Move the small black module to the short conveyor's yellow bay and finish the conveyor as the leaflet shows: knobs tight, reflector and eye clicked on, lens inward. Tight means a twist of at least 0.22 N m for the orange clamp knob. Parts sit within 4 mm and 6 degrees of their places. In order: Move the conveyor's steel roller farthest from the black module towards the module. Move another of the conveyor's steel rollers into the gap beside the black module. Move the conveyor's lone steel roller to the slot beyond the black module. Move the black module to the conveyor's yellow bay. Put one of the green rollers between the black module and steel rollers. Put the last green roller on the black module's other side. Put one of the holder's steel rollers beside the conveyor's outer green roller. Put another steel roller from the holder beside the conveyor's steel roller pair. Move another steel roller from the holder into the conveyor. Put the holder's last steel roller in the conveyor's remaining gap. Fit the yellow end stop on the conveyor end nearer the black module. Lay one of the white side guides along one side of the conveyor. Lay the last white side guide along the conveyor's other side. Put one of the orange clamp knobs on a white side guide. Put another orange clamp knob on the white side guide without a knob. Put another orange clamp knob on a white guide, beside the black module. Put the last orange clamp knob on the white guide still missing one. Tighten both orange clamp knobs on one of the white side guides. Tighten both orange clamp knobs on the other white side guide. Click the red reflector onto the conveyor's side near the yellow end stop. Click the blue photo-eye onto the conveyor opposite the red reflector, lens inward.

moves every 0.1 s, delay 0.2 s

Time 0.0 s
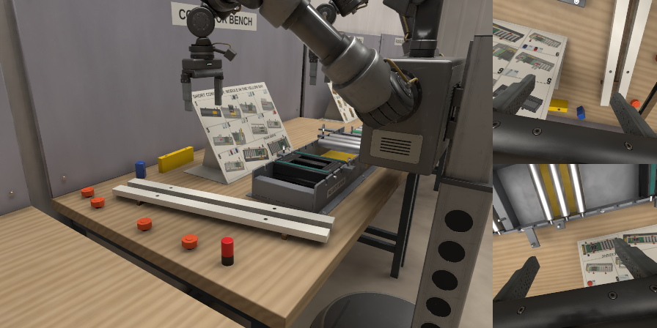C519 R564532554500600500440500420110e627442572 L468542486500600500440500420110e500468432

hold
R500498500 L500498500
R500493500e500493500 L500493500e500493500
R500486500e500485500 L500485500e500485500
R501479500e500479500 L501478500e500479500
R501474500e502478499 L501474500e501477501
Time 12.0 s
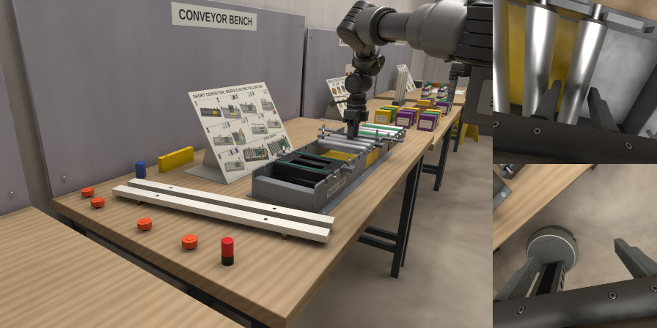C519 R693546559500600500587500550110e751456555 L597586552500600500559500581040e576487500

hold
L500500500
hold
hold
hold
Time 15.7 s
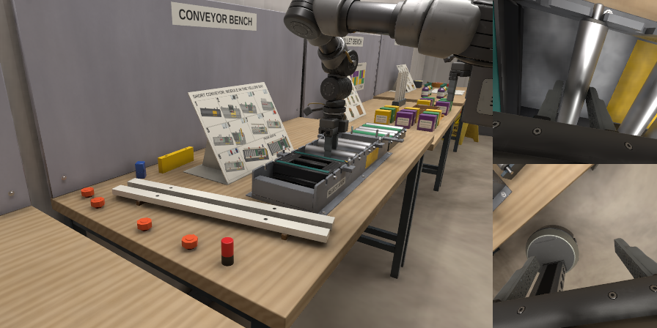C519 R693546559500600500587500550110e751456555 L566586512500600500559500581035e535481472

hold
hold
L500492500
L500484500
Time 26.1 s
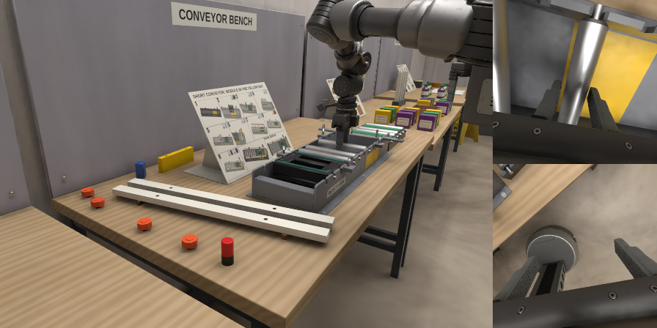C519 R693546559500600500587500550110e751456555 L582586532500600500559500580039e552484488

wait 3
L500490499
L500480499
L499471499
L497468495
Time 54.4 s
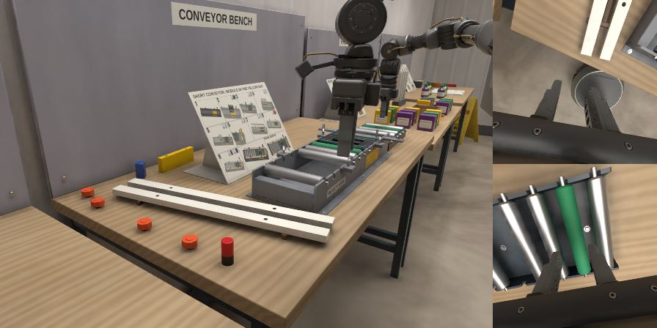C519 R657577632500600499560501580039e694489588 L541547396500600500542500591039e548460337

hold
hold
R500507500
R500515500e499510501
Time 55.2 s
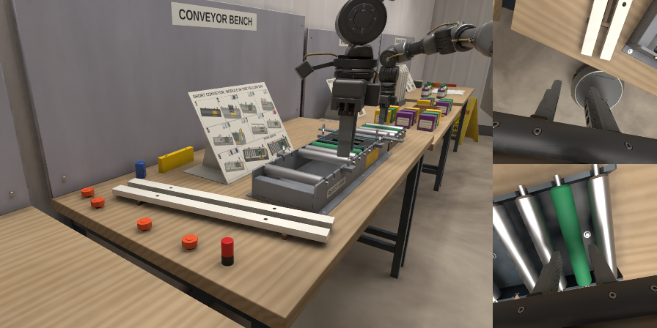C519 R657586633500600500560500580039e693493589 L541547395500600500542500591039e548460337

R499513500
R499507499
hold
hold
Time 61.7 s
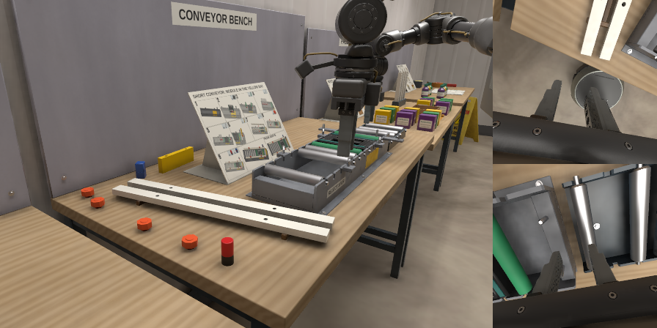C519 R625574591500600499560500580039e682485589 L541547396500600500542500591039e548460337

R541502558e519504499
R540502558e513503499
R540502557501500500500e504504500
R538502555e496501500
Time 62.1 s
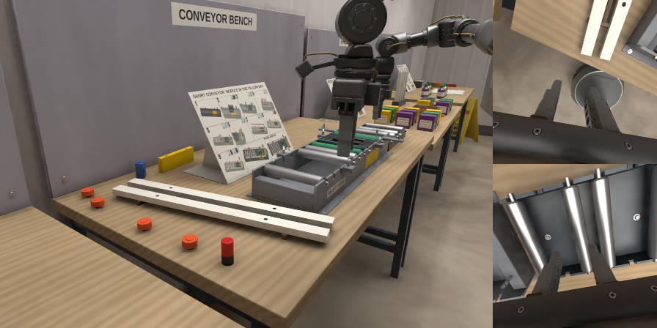C519 R643574614500600499560501580039e694487588 L541547395500600500542500591039e548460337

R536503551e487502502
R527504541e482505502
R518506527e483506502
R508507514e490508502
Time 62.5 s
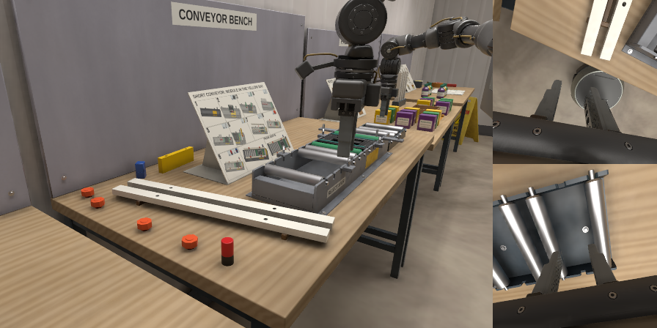C519 R659575636499600499560501580039e693489589 L541547395500600500542500591039e548460337

R503505506
hold
hold
hold
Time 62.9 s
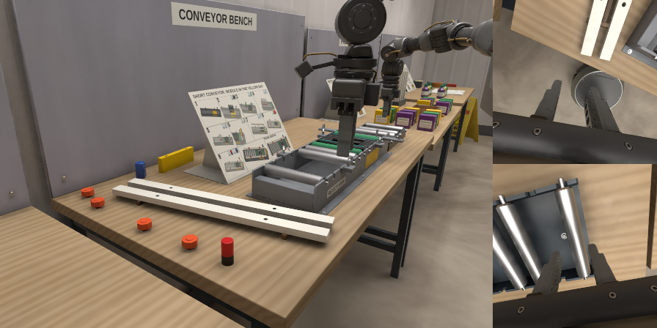C519 R664578643500600500560501580039e688491589 L541547396500600500542500591039e548460337

R500507500
R499516500
R499526500
R500532500
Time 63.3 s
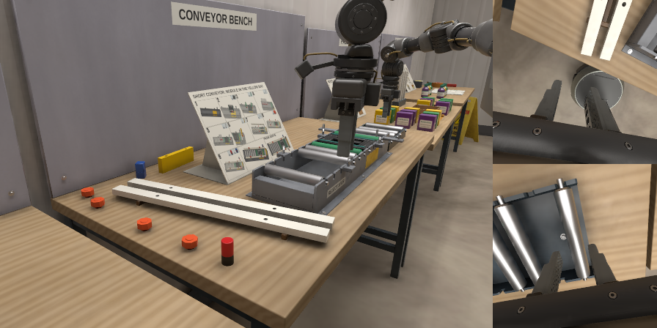C519 R664579643500600500560500580039e688492589 L541547395500600500542500591039e548460337

R500530501e494520499
R500523501e495518499
R500513500e497511500
R500506500
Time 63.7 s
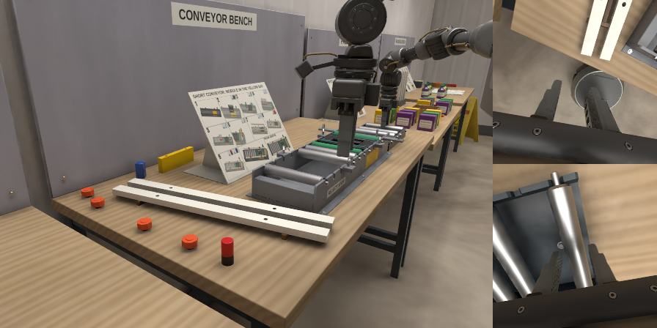C519 R664591643500600500560500580039e685498589 L541547395500600500542500591039e548460337

hold
R500501500
hold
R500500500500500500461
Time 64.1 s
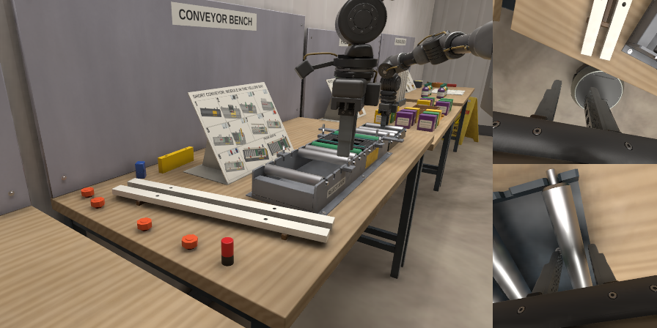C519 R664595643500600500560500580039e684501589 L541547395500600500542500591039e548460337

hold
hold
hold
hold
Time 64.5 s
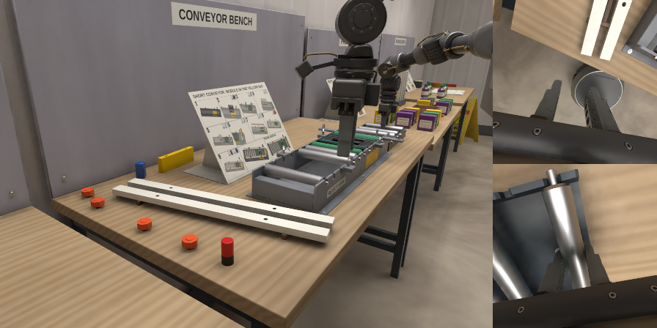C519 R664595643500600500560500580029e684501589 L541547395500600500542500591039e548460337

hold
R500492499
R500483499
R500473500
R498468497
R491471487
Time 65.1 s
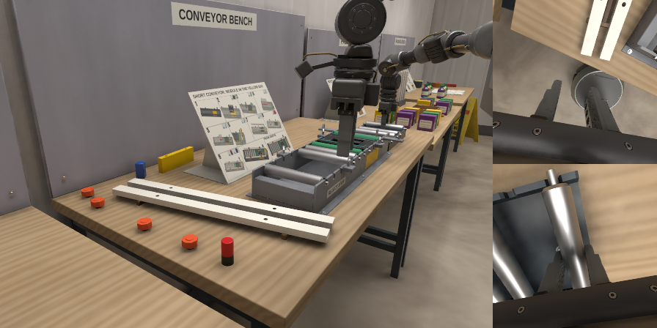C519 R664592643500600500560500580029e685500589 L541547396500600500542500591039e548460337

R482477475
R472483461
R465487451
R462489446
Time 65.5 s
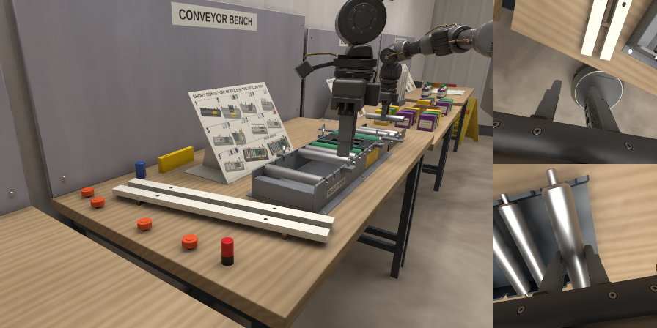C519 R660581638500600500560500580029e691494589 L541547396500600500542500591039e548460337

R462490446
R460491445e489490500
R460491445e481487501
R461490445e477485501
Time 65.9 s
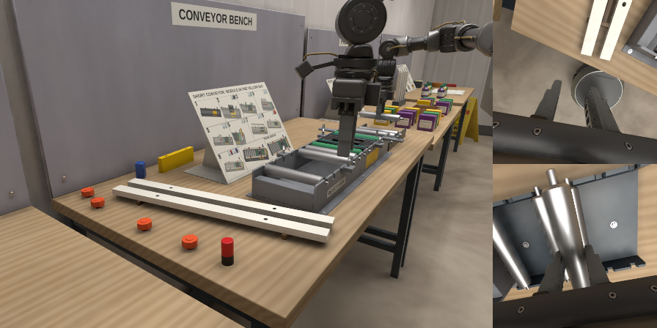C519 R645576618500600501560499580029e695492588 L541547395500600500542500591039e548460337

R461491444e469484500
R461492444
R461493445e459485497
R464498449e457485495
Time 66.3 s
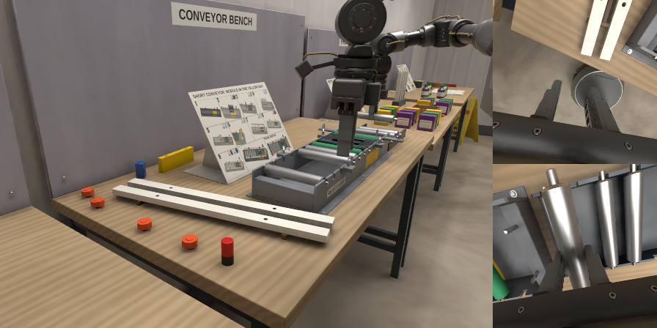C519 R629572597500600501560499580029e686486589 L541547396500600500542500591039e548460337

R469503456
R478510468
R488513482
R496512493
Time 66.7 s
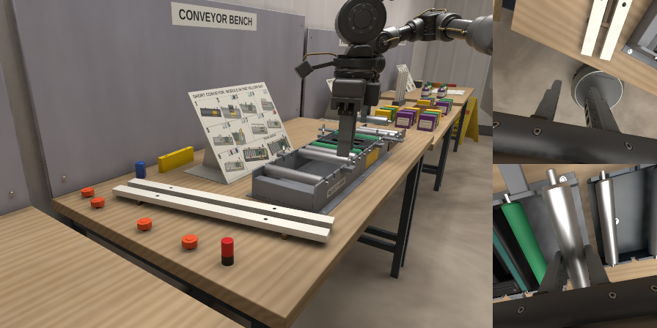C519 R615571577500600501560499580029e670481588 L541547395500600500542500591039e548460337

R499507498
hold
hold
R500500499
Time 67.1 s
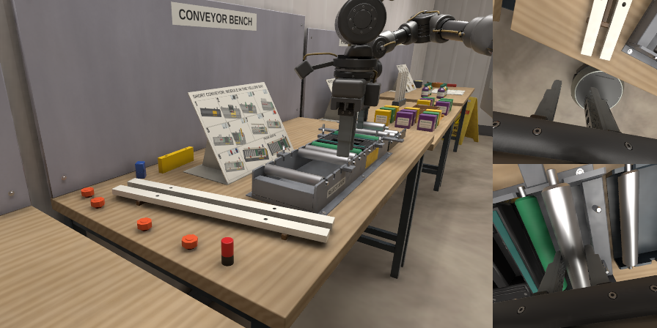C519 R611576572500600500560500580029e665483587 L541547396500600500542500591039e548460337

hold
hold
R501507500
R501516500
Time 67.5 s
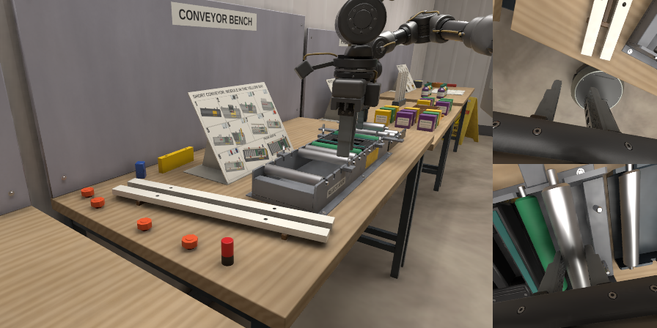C519 R611576572500600500560500580029e665483587 L541547395500600500542500591039e548460337

R500522500
R500521500
R500515500
R500509500500500500510
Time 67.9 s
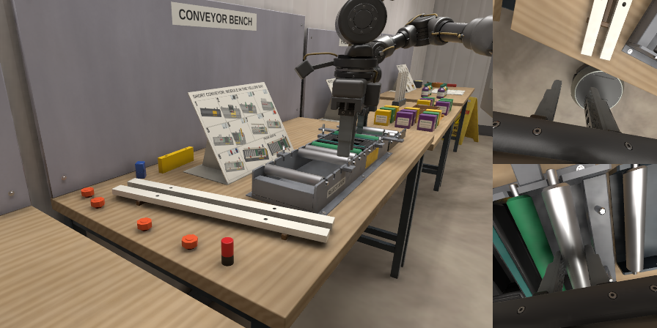C519 R611582572500600500560500580029e664486587 L541547395500600500542500591039e548460337

hold
hold
hold
hold
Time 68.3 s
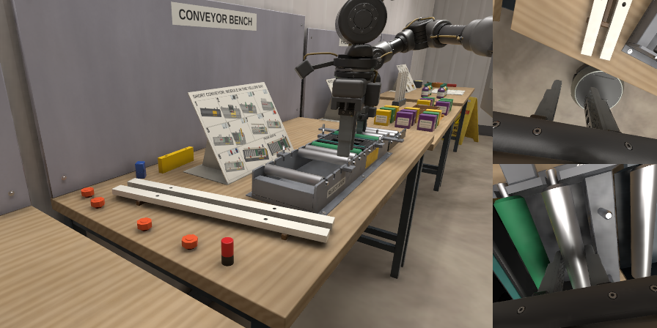C519 R611586572500600500560500580029e662489587 L541547395500600500542500591039e548460337

hold
hold
R501492500
R500484500
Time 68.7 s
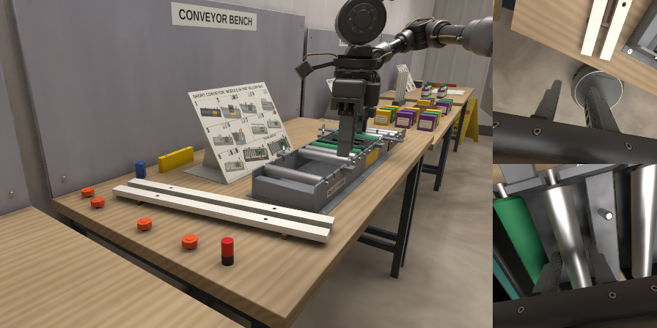C519 R611586572500600500560500580039e663489587 L541547395500600500542500591039e548460337

R501476500
R503473502e508484500
R510476513e515487501
R518484525e525492503
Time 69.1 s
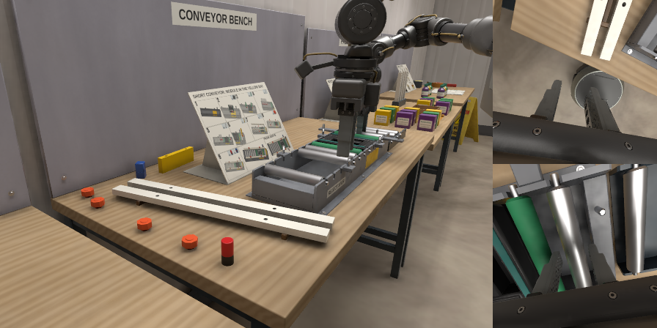C519 R612579572500600500560500580039e664486587 L541547395500600500542500591039e548460337

R528493539
R535498549
R539502553
R539502554
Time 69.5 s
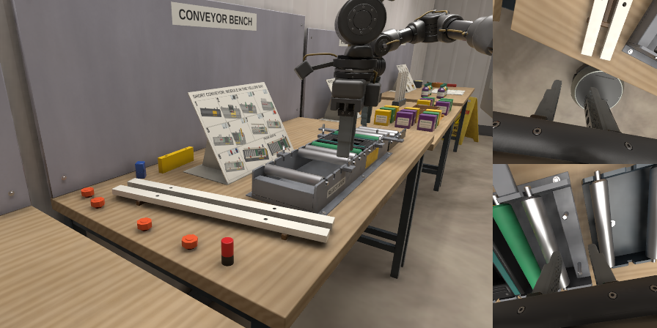C519 R620573584500600500560500580039e674483588 L541547395500600500542500591039e548460337

R538502553
R537502552
R536504549e519505499
R533505545e512502499
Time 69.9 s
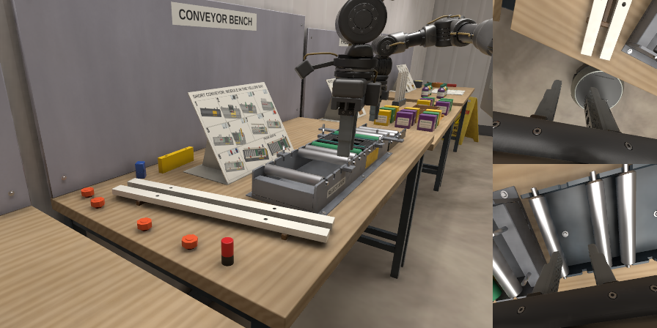C519 R636574605500600499560501580039e690487589 L541547395500600500542500591039e548460337

R524506533
R515506522
R507506511
R502505505
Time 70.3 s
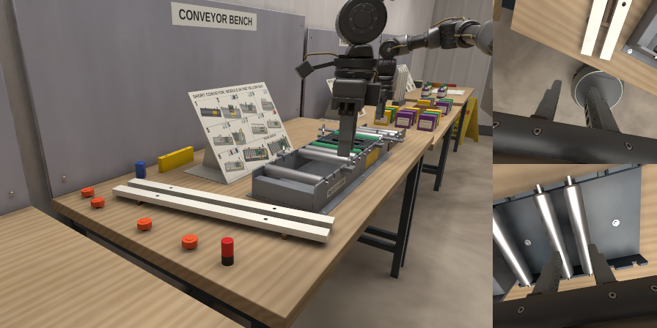C519 R648577621500600499560501580039e695488588 L541547396500600500542500591039e548460337

hold
hold
hold
R500507500
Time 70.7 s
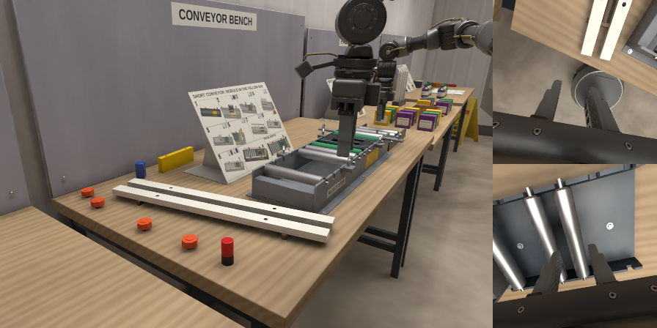C519 R649578623500600500560500580039e695489588 L541547395500600500542500591039e548460337

R500515499
R500526499
R500532500e496516501 Le500500499
R500530501e496517502
R501523501500500501500
